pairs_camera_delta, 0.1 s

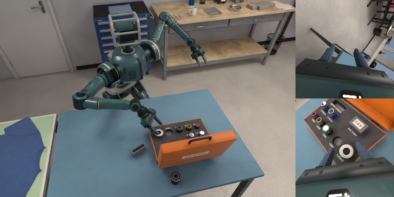R 66 177 1188, 66 67 35, -31 66 -68, 68. L 465 -290 1659, 52 85 12, 48 -18 -86, 60. Base. Camera 1857, -3 -73 -69

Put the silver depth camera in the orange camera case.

R: position x=-2 y=+3 z=-4 rotation rx=-0.1 ry=-1.5 rz=-1.4 grip=+3 | L: rotation rx=-0.1 ry=+0.1 rz=+0.0 | base forward=+0 left=+0 turn_left=+0.0
